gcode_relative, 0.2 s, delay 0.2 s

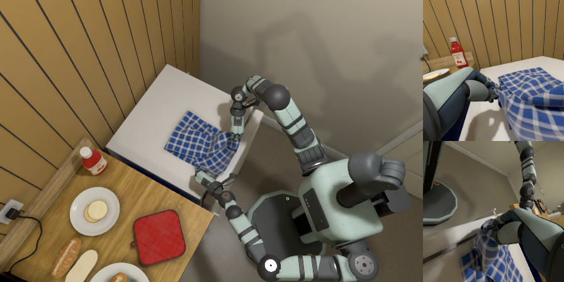R 280 -418 124, 0 0 -100, 30 95 0, 0, tips 14 38 103, 18 49 106, 3 46 105, -11 42 102. L 468 -317 88, -14 -70 -70, -83 47 -30, 0, tips 11 -39 104, 18 -45 106, 3 -36 103, -11 -38 102. Camera 609 90 1417, -15 -36 -92, -96 28 5

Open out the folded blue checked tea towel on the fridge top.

T1 G91 G1 X4.5 Y-14.3 Z1.1 A0.0 B0.0 C-6.6 S0.0
T2 G91 G1 X-16.5 Y-5.0 Z-8.1 A-0.6 B1.2 C-0.4 S0.5
